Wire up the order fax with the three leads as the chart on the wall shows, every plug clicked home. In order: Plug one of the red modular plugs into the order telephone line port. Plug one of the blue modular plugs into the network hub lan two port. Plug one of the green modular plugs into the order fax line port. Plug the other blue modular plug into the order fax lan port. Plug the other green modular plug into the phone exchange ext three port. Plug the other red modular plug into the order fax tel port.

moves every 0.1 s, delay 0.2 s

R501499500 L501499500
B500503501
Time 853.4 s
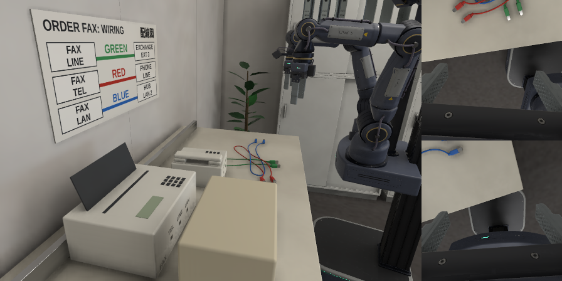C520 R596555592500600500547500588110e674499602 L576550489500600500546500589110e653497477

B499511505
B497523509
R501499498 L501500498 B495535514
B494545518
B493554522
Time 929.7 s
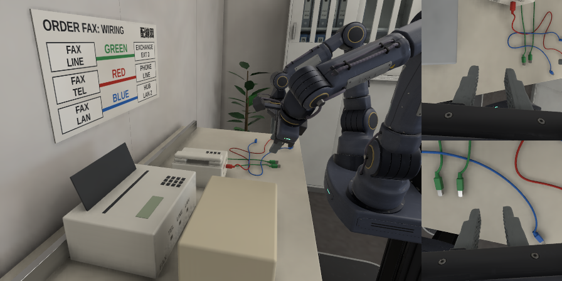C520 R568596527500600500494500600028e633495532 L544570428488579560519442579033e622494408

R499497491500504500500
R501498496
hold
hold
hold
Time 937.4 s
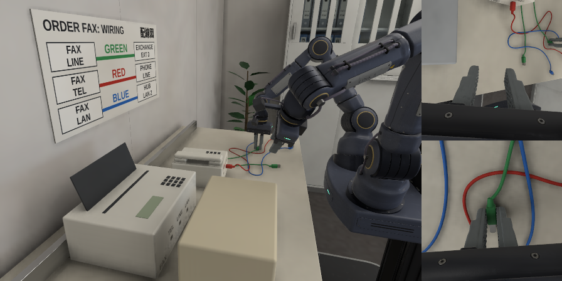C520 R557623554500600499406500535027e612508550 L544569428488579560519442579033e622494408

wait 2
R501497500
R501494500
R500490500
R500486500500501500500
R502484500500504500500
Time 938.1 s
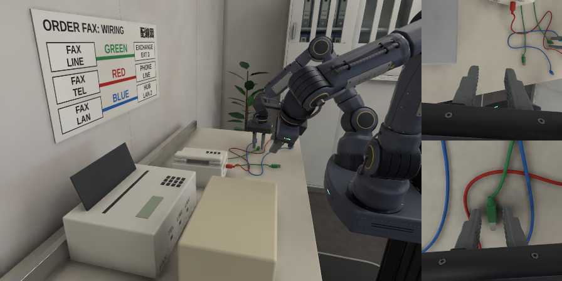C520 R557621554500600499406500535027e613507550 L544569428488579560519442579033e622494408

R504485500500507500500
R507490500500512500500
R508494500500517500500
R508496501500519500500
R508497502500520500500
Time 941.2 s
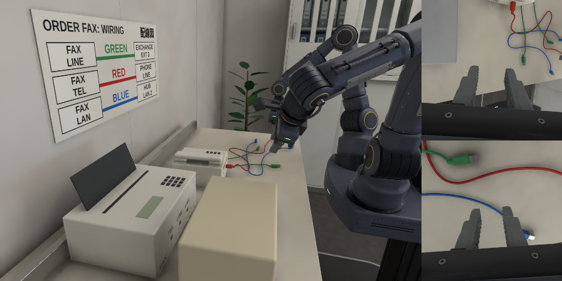C520 R575609556500600499540501592027e631497541 L544569428488579560519442579033e622494408

R509498501500520500500
R510500502500519500500
R510502502500520500500
R510503502500520500500
R509503502500520500500
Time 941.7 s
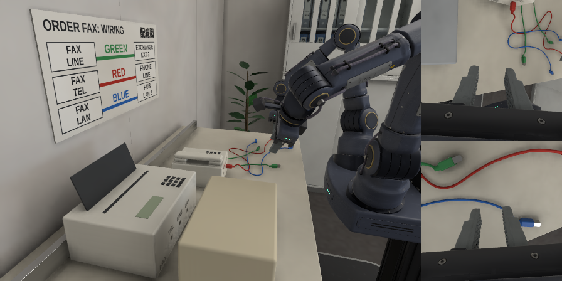C520 R579608557500600499567501574027e634496540 L544569428488579560519442579033e622494408

R510503502500520500500
R510503502500519500500
R510503503500520500500
R510503502500520500500
R509502502500519500500
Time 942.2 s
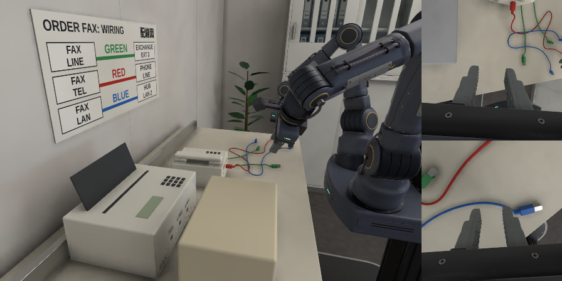C520 R583610558500600499589501546027e635496539 L544569428488579560519442579033e622494408

R509502502500519500500e500499493
R510502503500520500500
R510503503500520500500
R510502503500520500500
R510502502500520500500
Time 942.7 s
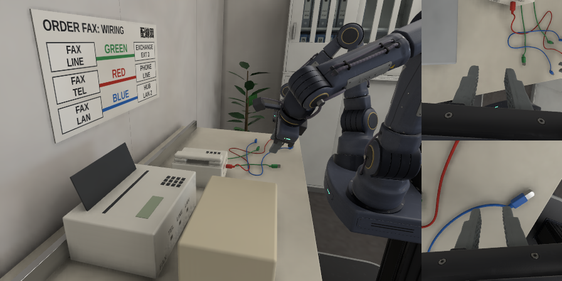C520 R588612559500600500599501513027e636495537 L544569428488579560519442579033e622494408

R509502502500520500500
R509503503500519500500
R510503503500519500500
R510502502500519500500
R510502502500519500500
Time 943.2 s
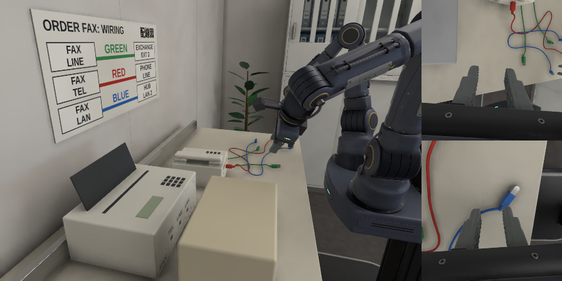C520 R592613561500600499597500478027e636495535 L544569428488579560519442579033e622494408

R510502502500520500500
R510502501500520500500
R510502502500520500500
R509503502500519500500
R508503503500517500500
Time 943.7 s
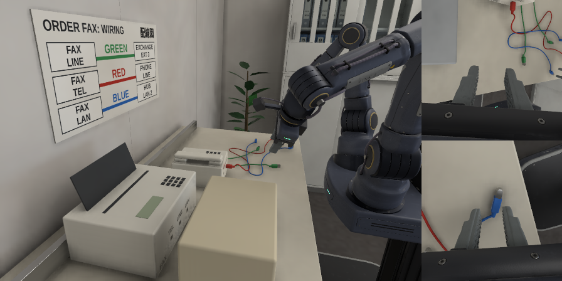C520 R597615562499600500584500445027e636494532 L544569428488579560519442579033e622494408

R507503502500515500500
R506502501500511500500
R504501501500506500500
R502500501500503500500
hold
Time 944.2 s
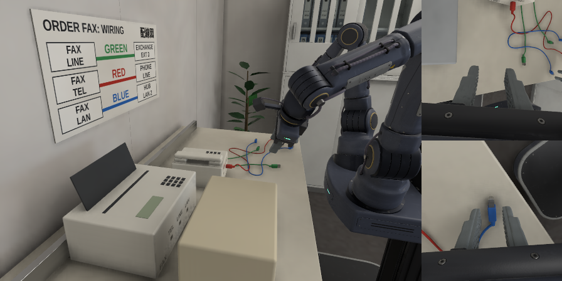C520 R600616562499600500569500427027e634495531 L544569428488579560519442579033e622494408

hold
R502501500
R503502501500500500497
R505505503
R505508504
R505510504
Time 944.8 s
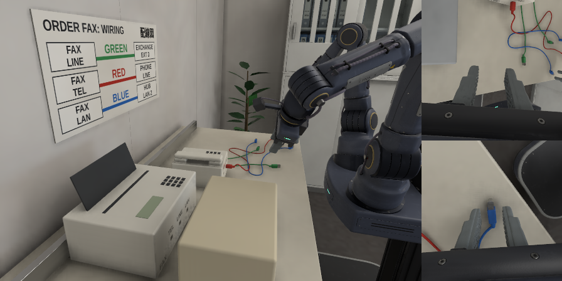C520 R600617563500600500568500427027e633495531 L544569428488579560519442579033e622494408

R504511503
R503510502
R501508501
R501505500
R501503499
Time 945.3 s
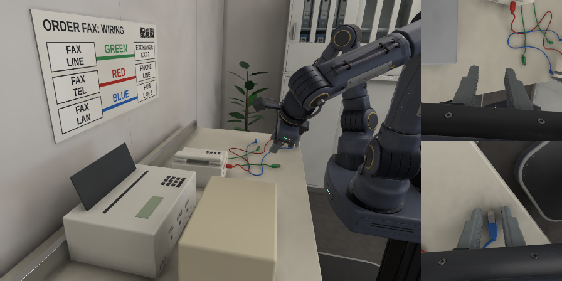C520 R602622565500600500568500426024e629497534 L544569428488579560519442579033e622494408

hold
hold
R501499500500500500493
hold
hold
R500500500
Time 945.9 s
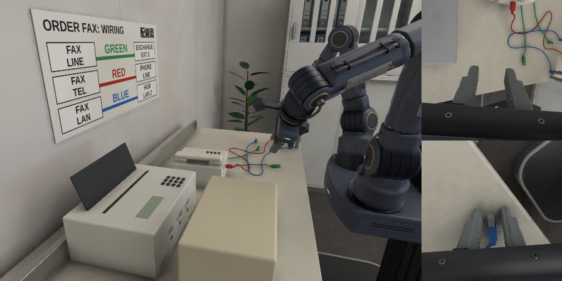C520 R602623564500600500568500427024e628497535 L544569428488579560519442579033e622494408

R500500500500500500493
hold
R501499500500500500497
hold
R501499500500500500497
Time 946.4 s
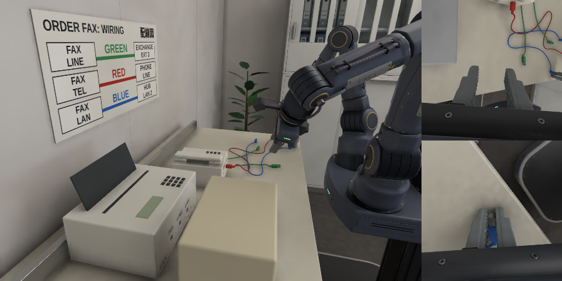C520 R602623564500600500568500427008e627497535 L544569428488579560519442579033e622494408

R501500500
hold
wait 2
R500495499
R499489498500499500500
R496479496500497501500
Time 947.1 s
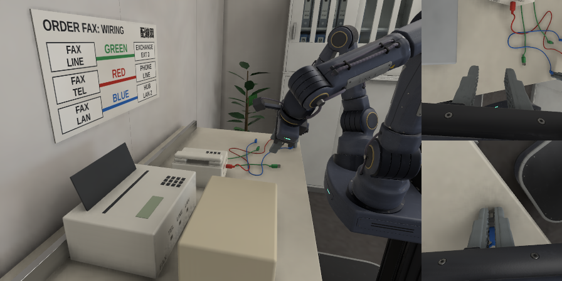C520 R602623564500600500568500427007e628497534 L544570428488579560519442579033e622494408

R494470494500495501500
R488464487501490501500
R484463481501485501500
R480462476501481502500
R479463475501480502500
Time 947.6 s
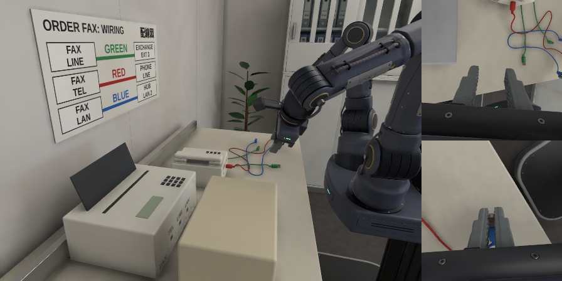C520 R597608559498600500577501436007e642493528 L544570428488579560519442579033e622494408

R480465476501480502500
R481465476501481502500
R480464476501481503500
R479463474501480503500
R478467473501480504500
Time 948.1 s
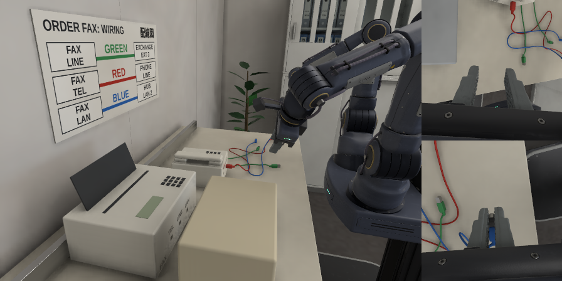C520 R586590547494600501594506467007e654492525 L544569428488579560519442579033e622494408

R477472471500481505500
R477478469499481506500
R476483468498482507500
R476486468497482508500
R477486468497482509500
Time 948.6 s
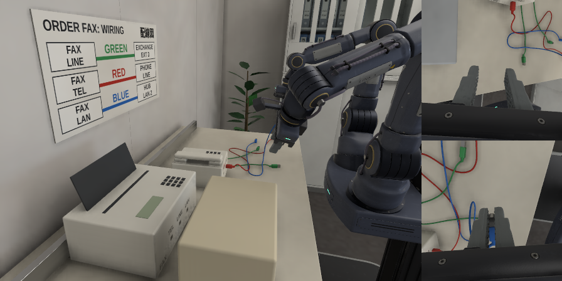C520 R574576532485599498599515500007e656492526 L544569428488579560519442579033e622494408

R476485467497482509500
R476485467498482508500
R475485466498482509500 L501497502
R475484466498482509500 L502494505501499501500
R477484466497482509500 L503490510503497503500
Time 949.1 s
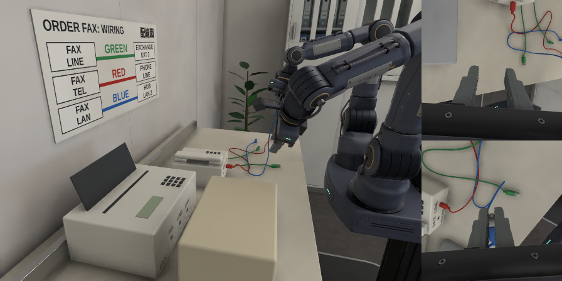C520 R561569515473596487591529530007e652492525 L544569428488579560519442579033e622494408

R478486467497482508500 L505487514504496503500
R479489467496482508500 L505482518506496504500
R481492468496482508500 L505479520507496505500
R483496469494482507500 L505478521507495505500e517499526
R485499469493482506500 L506477522507495505500
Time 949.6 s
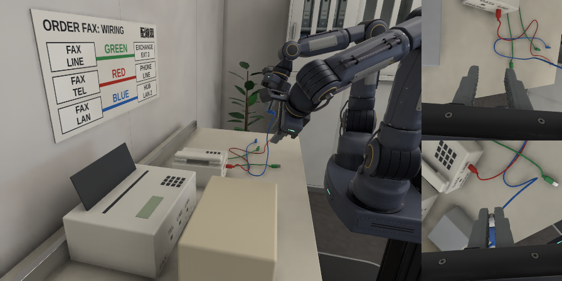C520 R549563497467590473572543554007e645493522 L546562436479573565518437576033e627492422

R485502469492482505500 L506477522507495505500
R486502469491482505500 L506478521507495505500
R486502471491483505500 L503485519506496504500
R486502471492483506500 L501492517504497502500
R487501470492482506500 L498501514
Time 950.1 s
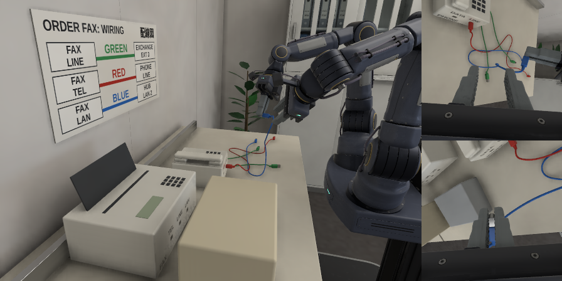C520 R541564481471582451548557567007e633495521 L548552446467563571517430570033e636493434

R487500471492482505500 L496507512
R488500474492484505500e473510494 L495509512
R490500478494487504500 L495509512
R494500484495490503500 L496508511500500501500
R496500490497494502500 L496508511
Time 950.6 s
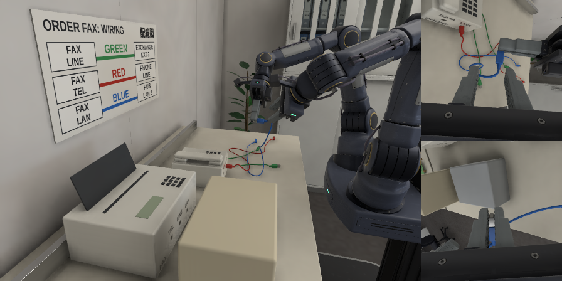C520 R534565467481573434522569569007e620499519 L545555453466562571516429569033e635493434

L497507510
R500499498 L498507508
R501499500 L499505505
L500503504
hold
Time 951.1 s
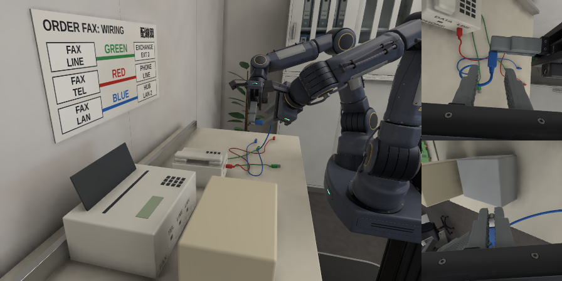C520 R533565465483571431517571568007e617500518 L543559458466561571517429569033e634493432

L501499501
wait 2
L501500501
L500501502
L499502503e498499494
L499503504500500500497
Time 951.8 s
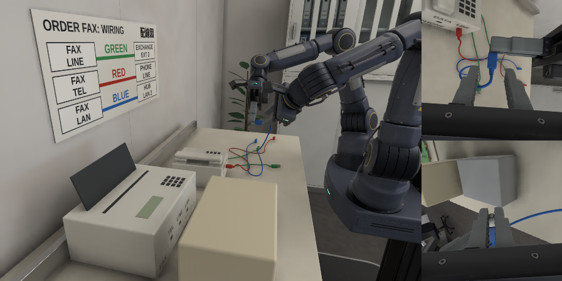C520 R533565465483571431518571568007e617500519 L543559458466561571517430569033e633493432

L499504506
L498505508
L497505508
L498506508
L498505507
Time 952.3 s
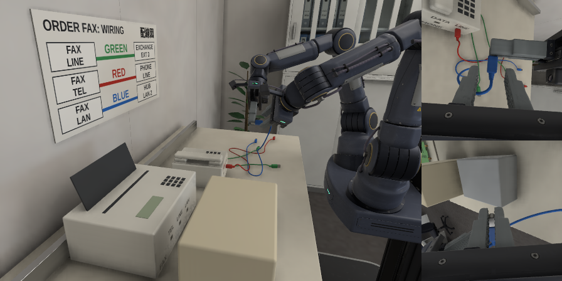C520 R533565465483571431518571568007e617500519 L541562462466561571517429569030e631492430

L498505507500500500497
L498504507
L499504506
L499503504
L500501503
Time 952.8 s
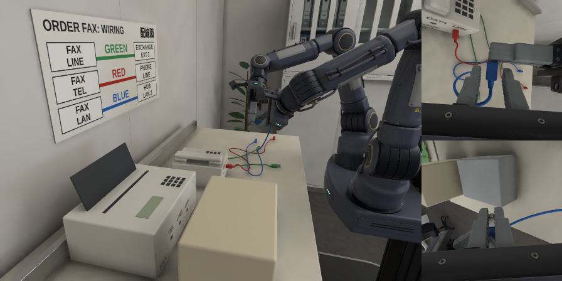C520 R533565465483571431518571568007e617500519 L540565465466562571517429569027e629492428

hold
hold
L501499500500500500473
hold
hold
hold
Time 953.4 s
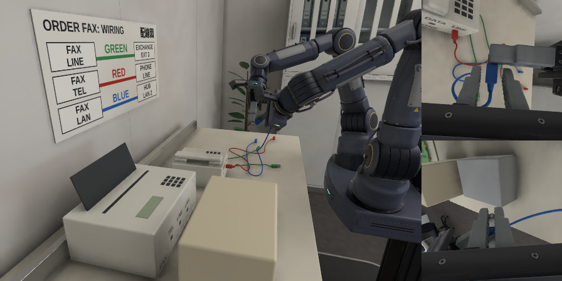C520 R533565465483571431518571568007e617500519 L539565466466562571517429569021e628492428

hold
hold
hold
hold
R501499500500499500521
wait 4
